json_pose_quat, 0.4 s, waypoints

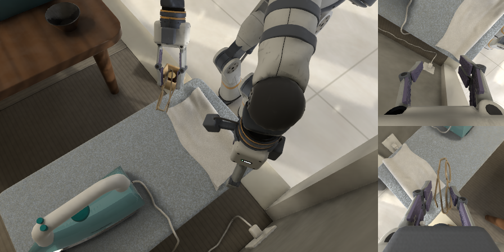R 490 60 299, 40 46 -79, 67 -74 -9, 42. L 525 355 368, 0 0 -100, -85 -53 0, 80. Camera 725 422 879, -30 -34 -89, -80 60 4
{"right": {"position": [0.490, 0.060, 0.299], "rotation": [0.154, -0.888, -0.329, -0.283], "gripper": 0.042}, "left": {"position": [0.525, 0.355, 0.368], "rotation": [0.000, 0.875, -0.483, 0.000], "gripper": 0.080}}

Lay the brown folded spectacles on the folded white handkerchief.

{"right": {"position": [0.492, 0.120, 0.299], "rotation": [0.218, -0.789, -0.521, -0.241], "gripper": 0.033}, "left": {"rotation": [0.001, 0.875, -0.483, -0.001]}}
